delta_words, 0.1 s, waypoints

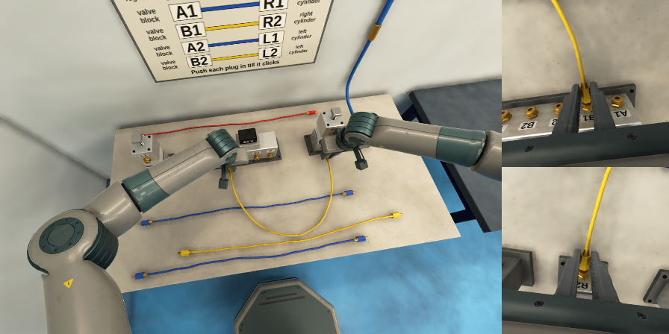R 272 752 368, -3 98 19, -99 0 -15, 17. L -86 746 315, -3 98 19, -99 0 -15, 17. Base. Camera 797, -1 92 40, 100 1 0

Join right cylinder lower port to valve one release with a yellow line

R left 2 away 9 tipaway 1 close 17 L left 2 away 10 tipaway 1 ccw 1 close 17 B500500500
